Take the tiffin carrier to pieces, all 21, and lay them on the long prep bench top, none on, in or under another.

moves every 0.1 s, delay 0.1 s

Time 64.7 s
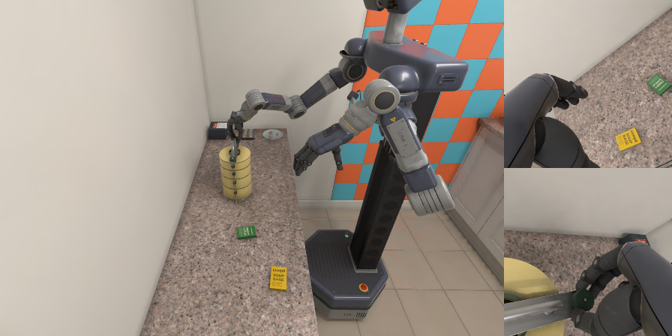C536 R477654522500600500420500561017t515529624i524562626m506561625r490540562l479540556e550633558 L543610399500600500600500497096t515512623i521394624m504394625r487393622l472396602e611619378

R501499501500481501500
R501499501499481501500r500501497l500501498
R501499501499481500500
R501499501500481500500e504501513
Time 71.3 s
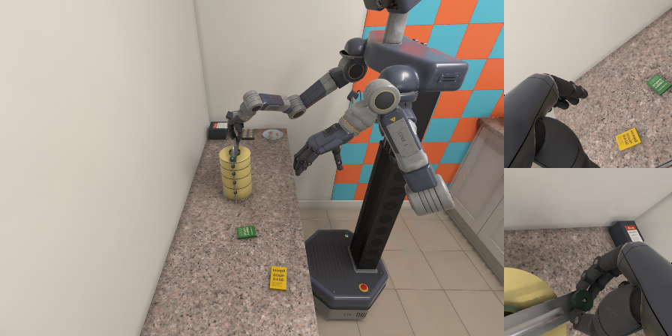C536 R477654522500600500430500571018t516528624i523562625m507560626r490540563l479539557e549632555 L543610399500600500600500497096t515512623i521394624m504394625r487393622l472396602e611619378

R501499501500481501500l500500498
R501499501500482501500r500500497l500500498e505504516
R501499501500482500500i500494498l500500498
R501498501500481500500
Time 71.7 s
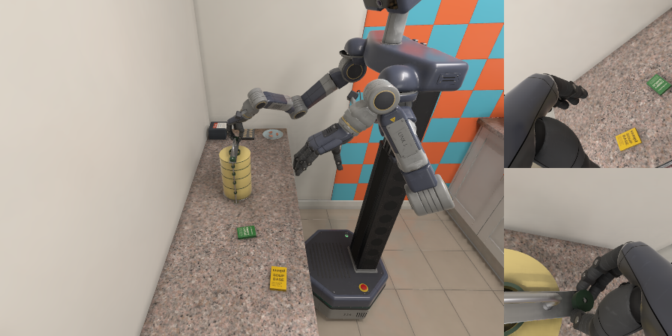C536 R476654522500600500414500551018t516528624i523562625m506560625r491540560l479540554e551634560 L543610399500600500600500497096t515512623i521394624m504394625r487393622l472396602e611619378

R502498501499481500500r499501498l500501498
R502498501499481500500
R502498501500481500500t499511497
R502498501500482500500t499513497i499493498m500493497r500501499l500501499
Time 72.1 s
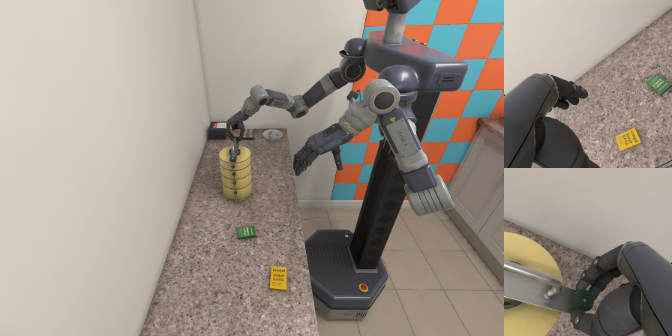C536 R476654522500600500402500521017t516528624i524562625m506560625r490541557l479541552e555636567 L543610399500600500600500497096t515512623i521394624m504394625r487393622l472396602e611619378

R502498501499482500500t499515496i498492498m500492497
R502498501499481501500m500492496r500502499
R502498501500481501500
R501499501500481500500i499491497e501497511
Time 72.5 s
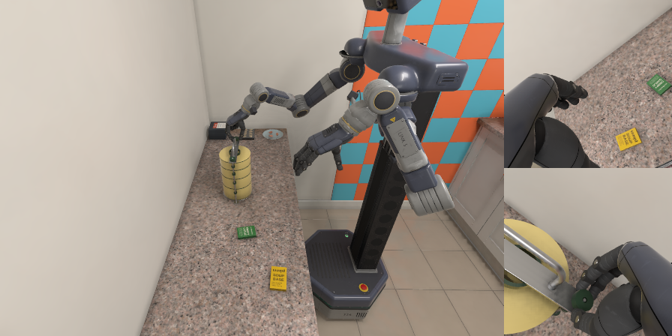C536 R476654522500600500400500495017t516529624i523562626m506560625r490542556l478542551e557637570 L543610399500600500600500497096t515512623i521394624m504394625r487393622l472396602e611619378

R501498501500481500500
R502498501500482500500
R501498501499482500500
R502498501499481500500
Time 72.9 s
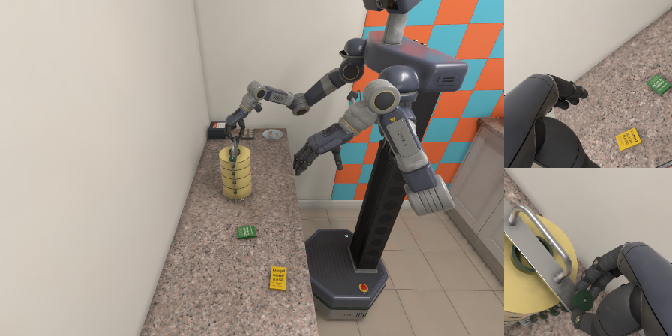C536 R476654522500600500407500464017t515529624i524562625m506560625r490543556l478542551e557636574 L543610399500600500600500497096t515512623i521394624m504394625r487393622l472396602e611619378

R502498501500481500500
R502498501500481500500t498513497i499492498m500492497
R502498501500481500500t499515495i499491497m500491496
R502498502500483500500
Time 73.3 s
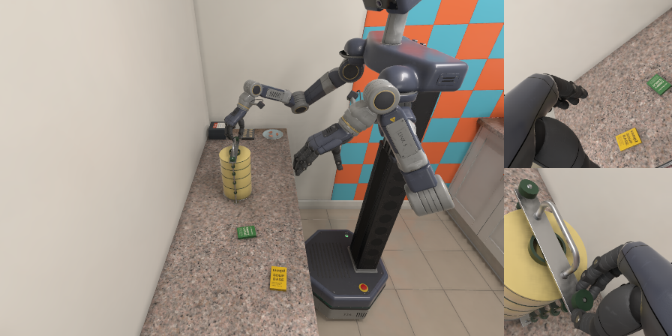C536 R476654522500600500422500438017t515529624i524562626m506560625r490543556l478542551e556634576 L543610399500600500600500497096t515512623i521394624m504394625r487393622l472396602e611619378

R502498502500490500500
Rt500514496i498492497
hold
hold
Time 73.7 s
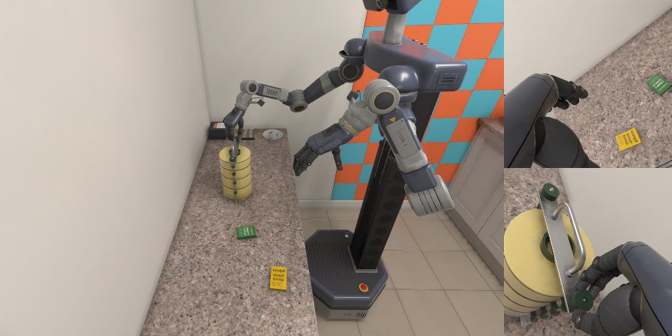C536 R476654522500600500430500428018t515528624i524562625m507561625r490543556l478542551e555633576 L543610399500600500600500497096t515512623i521394624m504394625r487393622l472396602e611619378

Rt500510497i499494498m500493497
Rt500503499i500498499m500498499
Rt500499500i500501500m500501500
Rt500498500i500502500m500502500
Rt500497500i500503500m500503500
Rt500495500i500505500m500504500
Rt500495500i500507500m500510499r500498503l501498503
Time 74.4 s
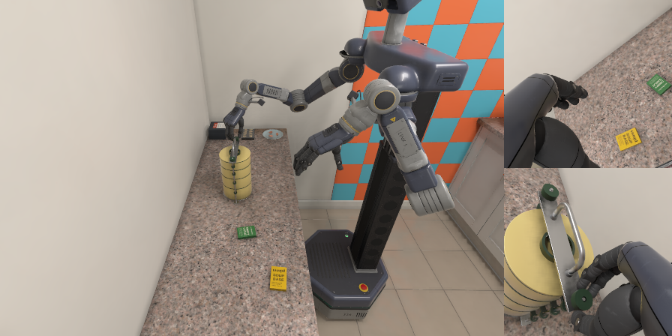C536 R476653523500600500430500429025t515525624i524566625m506565626r490543556l478542551e555632576 L543610399500600500600500497096t515512623i521394624m504394625r487393622l472396602e611619378

Ri500505500m500508500r500498506l500498505
Rm500504500r500499504l500499504
Rr500500503l500500502
R501500501500502500500r500500502l500500502
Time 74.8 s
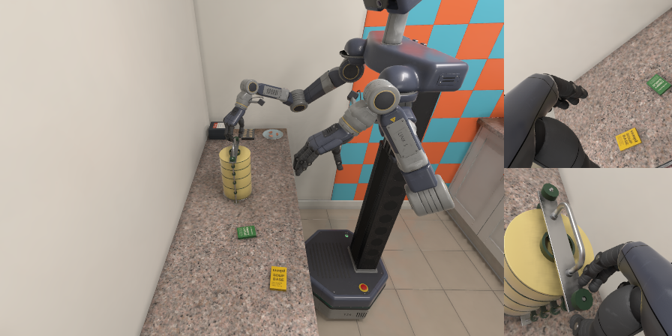C536 R476653523500600500430500429034t514522624i524571625m506572625r490541561l478540556e555632576 L543610399500600500600500497096t515512623i521394624m504394625r487393622l472396602e611619378

R501501501499509500500
R502502500500517500500r500500502l500500502
R502501501500527500500r500500502l500500502e505506497
R501500501500536500500r500500502
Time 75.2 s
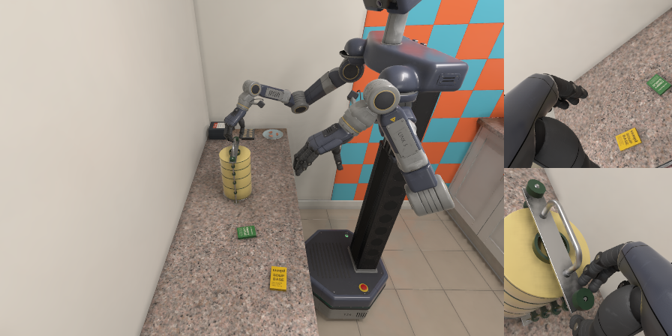C536 R477654523500600500417500444034t514522624i524571625m506571625r490541563l478540558e557634576 L543610399500600500600500497096t515512623i521394624m504394625r487393622l472396602e611619378

R501500500500538500500r500499502l501499502
R501499499500537500500
R501499500501536500500
R501499501501536500500
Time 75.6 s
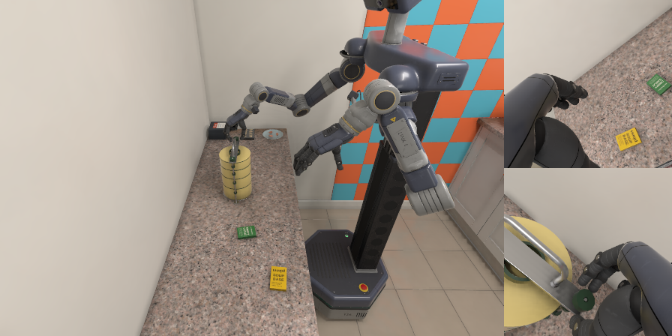C536 R477654522500600499400500497034t514522624i524571625m506571625r490540566l479539560e557637571 L543610399500600500600500497096t515512623i521394624m504394625r487393622l472396602e611619378

R501499501500534500500
R501500501500533500500e487491481
R501500501501532500500
R501499501501530500500
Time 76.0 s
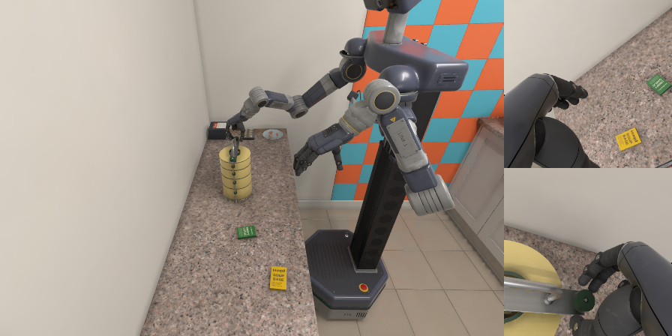C536 R476654522500600500412500548034t514522624i524571625m506571625r490540566l479539560e552635562 L543610399500600500600500497096t515512623i521394624m504394625r487393622l472396602e611619378

R502499501500529500500
R502499501500528500500
R501499501500526500500
R501499501500523500500
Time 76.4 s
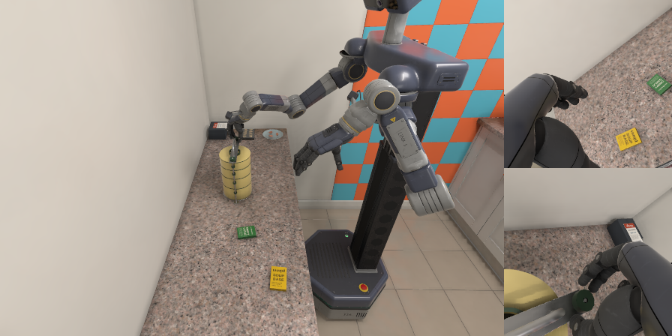C536 R477654522500600500441500581034t514522624i524571625m506571625r490540566l479539560e547630552 L543610399500600500600500497096t515512623i521394624m504394625r487393622l472396602e611619378

R501499501500513500500
R501499501500504500500
R502500501
Rt501504501i500495500m500495500
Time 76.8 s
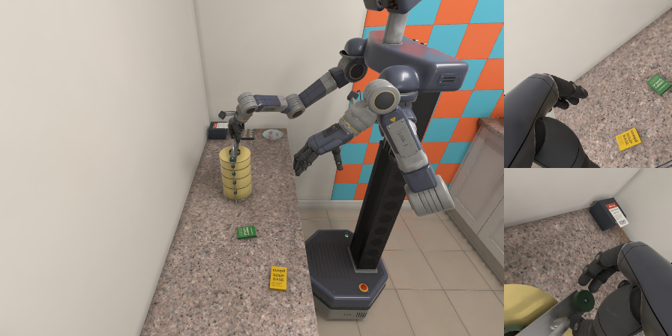C536 R477654522500600500456500590034t514522624i524571625m506571625r490540566l479539560e545627547 L543610399500600500600500497096t515512623i521394624m504394625r487393622l472396602e611619378

hold
Rt500504500i500495500m500495500
Rt500505500i500495500m500495500
Rt500505500i500495500m500495500
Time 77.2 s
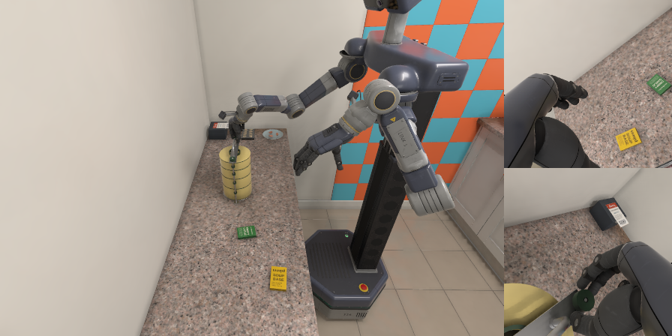C536 R477654522500600500456500590024t515526624i524565626m506565626r490540566l479539560e545627547 L543610399500600500600500497096t515512623i521394624m504394625r487393622l472396602e611619378

Ri500494500m500494500
Rt500500499i500494500m500499500
Rt500505498i499498499m500497498
Rt501512497i499496498m499495497r500501498l500501498
Rt501515497i498496498m499494498r500500497l501500497
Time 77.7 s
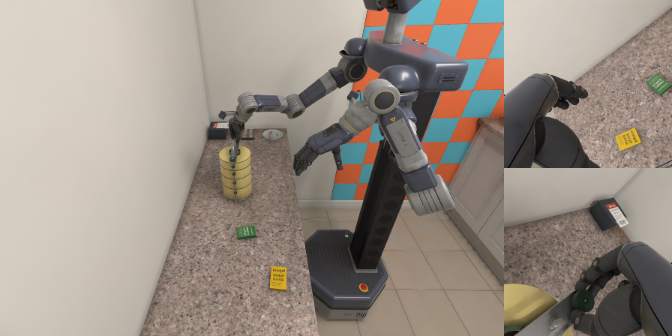C536 R476654522500600500456500590019t515528624i524562625m506563625r490540565l479539559e545627547 L543610399500600500600500497096t515512623i521394624m504394625r487393622l472396602e611619378

R501499501500498500500t501513497i499495498m500494498l501500497
R501499502500491500500r500500497l501500497
R501499502500484500500i499494498r500500497
R501499502499482500500l500500498e504507517
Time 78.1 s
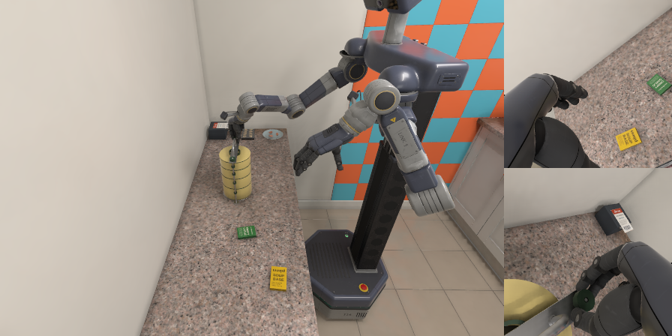C536 R477654522500600500447500585018t516529624i524562625m507563626r490540562l480539556e546628548 L543610399500600500600500497096t515512623i521394624m504394625r487393622l472396602e611619378

R501499502499481500500t500512497r500500497l500500498e505506518
R501498501500481500500
R501498501500481501500t499514496m499494497r500501497l500501498
R501499501500481501500t499512497m499494498l500501498
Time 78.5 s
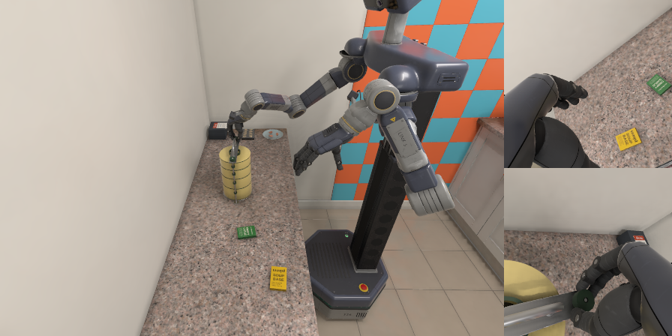C536 R477654522500600500423500563018t516529624i524562625m506562625r490540558l479539553e549632557 L543610399500600500600500497096t515512623i521394624m504394625r487393622l472396602e611619378

R501499502500481500500
R501499502500482500500t499513496r499501499l500501499
R501498502500482500500
R501498502499481500500t499515495i499493498m500493497r500501499l500501499
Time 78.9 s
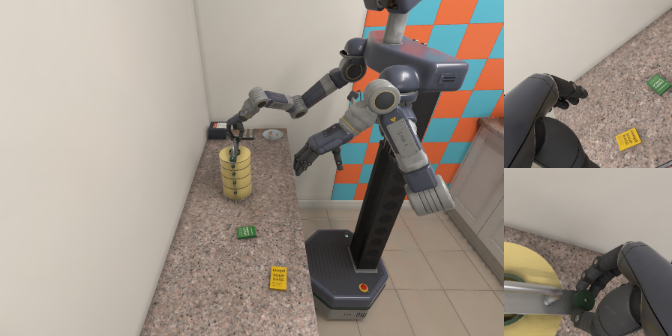C536 R477654522500600500408500539017t516529624i524562625m506562626r490541557l479541552e553635562 L543610399500600500600500497096t515512623i521394624m504394625r487393622l472396602e611619378

R501499502499481501500t499516495i499492498r500501499l500501499
R501498502500481501500t499517495m500492497r500502499e505501514
R501498502500481500500t498517495
R501498502500482500500
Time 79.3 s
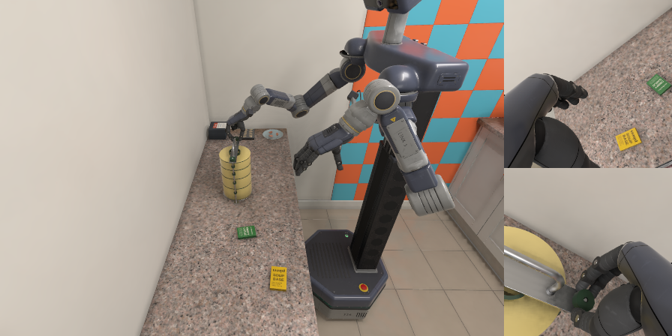C536 R477654522500600500400500510017t516530624i524562625m506562626r490543556l478542551e555636568 L543610399500600500600500497096t515512623i521394624m504394625r487393622l472396602e611619378

R501498502499482500500
R500498502499481500500
R500498502500481500500
R501498502500481500500
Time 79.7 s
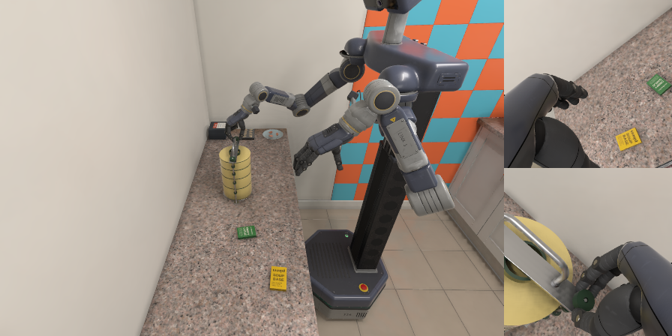C536 R477654522500600500402500481017t515530624i524561625m506562626r490543556l478542551e557636572 L543610399500600500600500497096t515512623i521394624m504394625r487393622l472396602e611619378

R501498502499481500500
R500498502499482500500
R500498502500482500500
R501498502500481500500
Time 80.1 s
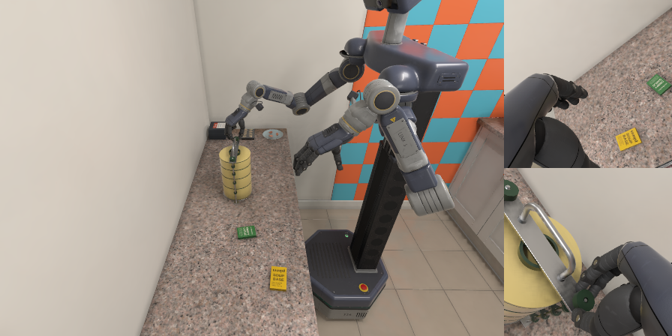C536 R477654522500600500411500454017t515530624i524561625m506562626r490543556l478542551e557635575 L543610399500600500600500497096t515512623i521394624m504394625r487393622l472396602e611619378

R500498502499481500500e495492507
R500498502499481500500
R501498502500483500500
R500498502500490500500
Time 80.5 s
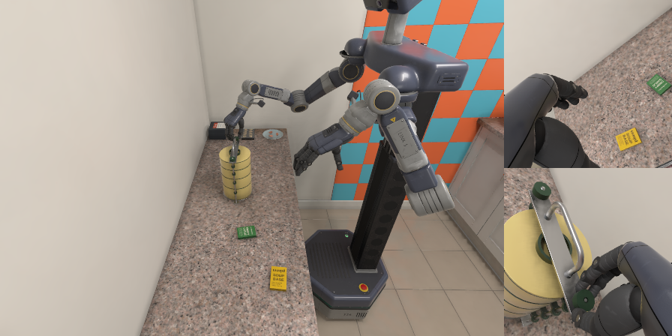C536 R477654522500600500428500431017t515530624i524561626m506563626r490543556l478542551e556633577 L543610399500600500600500497096t515512623i521394624m504394625r487393622l472396602e611619378

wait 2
Rt499512497i499495498m500494497
Rt500503499i500498499m500498499
Rt500499500i500501500m500501500
Rt500498500i500502500m500502500
R501498501t499497500i500503500m500503500
